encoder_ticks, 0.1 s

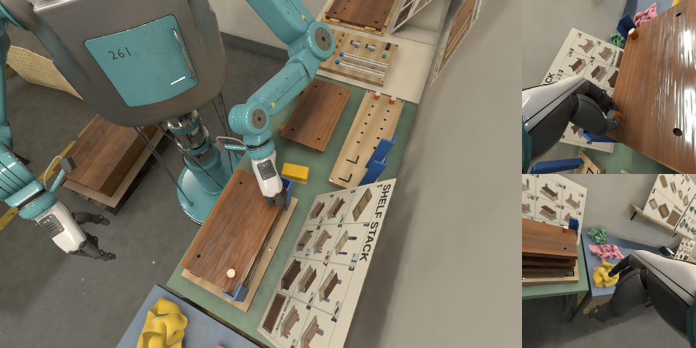R joints 11 41 -16 123 36 -73 36, 437 -231 221, 2 25 -97, 100 5 3, 50, tips 15 2 124, 15 91 126, 6 43 74. L joints 39 35 -60 110 14 -82 57, 464 168 159, 0 10 -99, -100 2 0, 12, tips 15 -31 124, 24 -58 126, 6 -58 125. Torso joints 441. Base. Camera 715 79 808, -44 12 -89, 38 92 -6
2178,2512,1869,3443,2456,1223,2458,50,15,2,124,15,91,126,6,43,74,2489,2452,1366,3296,2213,1120,2697,12,15,-31,124,24,-58,126,6,-58,125,441,0,0,2048

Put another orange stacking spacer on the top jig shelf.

2178,2511,1869,3443,2456,1222,2458,49,16,2,124,16,91,125,6,43,74,2488,2452,1366,3295,2213,1121,2697,10,15,-32,124,24,-58,126,6,-58,125,441,0,0,2048
